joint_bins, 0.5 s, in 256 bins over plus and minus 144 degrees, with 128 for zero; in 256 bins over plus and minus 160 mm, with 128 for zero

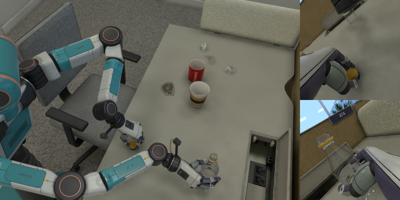R joints 84 -3 -80 48 -3 -54 160, 839 104 99, 76 55 -34, 59 -81 0, 53, tips 16 9 123, 21 77 123, 5 77 122, -12 78 120, -28 77 107. L joints 112 53 -115 132 47 -77 100, 501 169 24, 0 0 -100, -98 -21 0, 27, tips 15 -25 122, 25 -66 123, 6 -67 123, -8 -29 64, -18 -31 56. Torso joints 230. Camera 772 -474 1106, -20 63 -75, 95 31 1

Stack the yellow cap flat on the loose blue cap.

128 128 128 128 128 128 128 210 128 119 127 128 142 127 127 140 129 128 139 128 128 138 125 128 128 128 128 128 128 128 139 128 138 128 128 115 128 128 117 128 128 128 134 128 128 136 128
